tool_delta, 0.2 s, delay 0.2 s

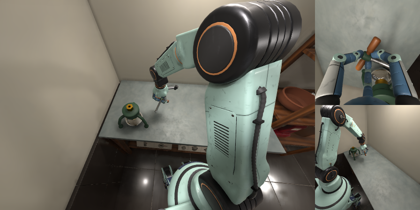R 25 559 439, 6 99 12, -43 13 -89, 19, tips 0 -19 146, 14 10 145, -13 10 145. Base. Camera 700, 0 82 57, 100 0 0

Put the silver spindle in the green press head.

R452545420530500500485t500522488i479483484m520481483 B500500500
